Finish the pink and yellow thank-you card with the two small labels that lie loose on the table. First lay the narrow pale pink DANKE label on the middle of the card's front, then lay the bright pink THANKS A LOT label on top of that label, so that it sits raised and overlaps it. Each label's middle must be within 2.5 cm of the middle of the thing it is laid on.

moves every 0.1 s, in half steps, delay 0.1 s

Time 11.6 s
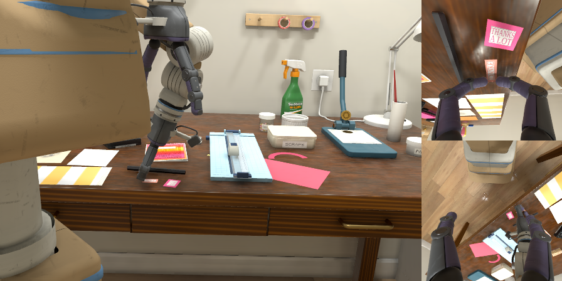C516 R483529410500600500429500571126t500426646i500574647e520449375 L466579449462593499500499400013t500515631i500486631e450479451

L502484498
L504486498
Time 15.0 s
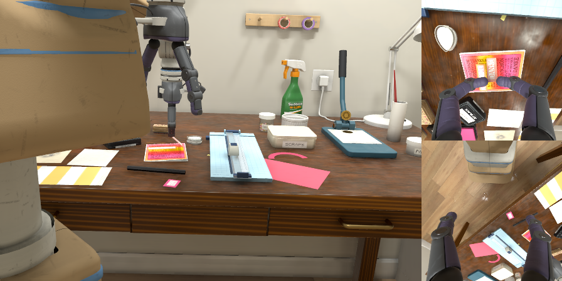C516 R483529410500600500429500570126t500426646i500574647e520449375 L476572499500600500510500400013t500516631i500486631e436474467

L471520491
L477522492
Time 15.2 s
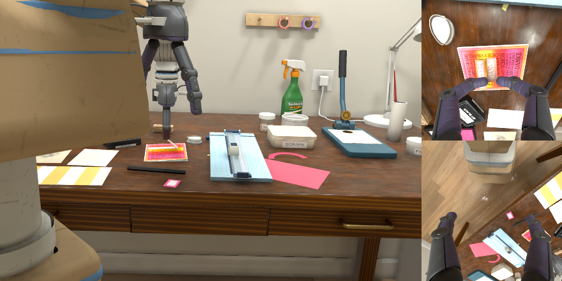C516 R482529410500600500429500570126t500426646i500574647e520449375 L473574499500600500510500400013t500516631i500486631e433475469

L483522494
L486520497
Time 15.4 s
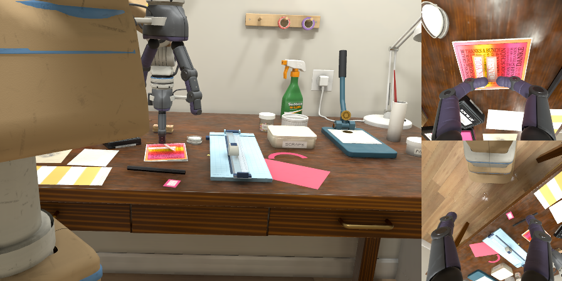C516 R483529410500600500429500570126t500426646i500574647e520449375 L471577499500600500510500400013t500516631i500486631e432476470

L490516497
L494512495
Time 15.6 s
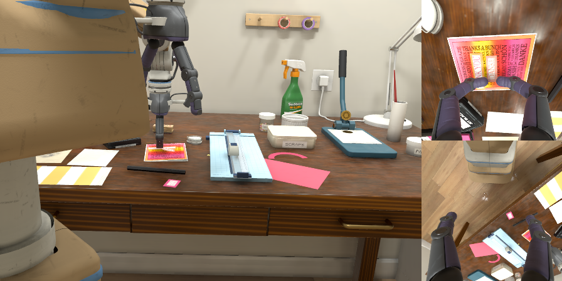C516 R483529410500600500429500570126t500426646i500574647e520449375 L470579499500600500510500400013t500516631i500486631e432478470

L496508496
hold
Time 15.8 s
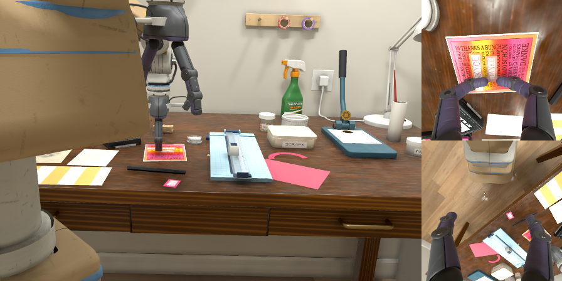C516 R483529410500600500429500570126t500426646i500574647e520449375 L469581499500600500510500400013t500516631i500486631e432479470

hold
hold
